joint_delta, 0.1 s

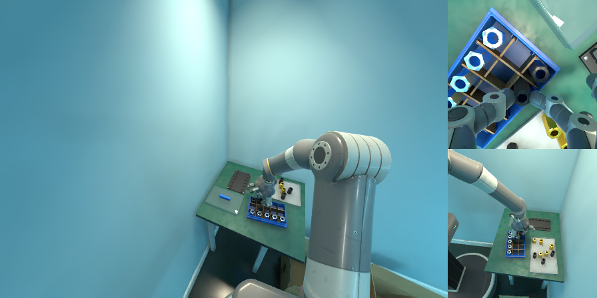R joints -4 35 13 109 -20 40 -27, 572 140 871, 4 4 -100, 76 64 6, 18, tips 0 -22 175, 30 94 176, 0 19 178, -30 95 176. Torso joints 755. Base. Camera 22 184 1637, 75 25 -62, 32 -95 0

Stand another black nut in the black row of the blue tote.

R499507498503500486506485t500512495i500500499m500480492r500501500 B500500500
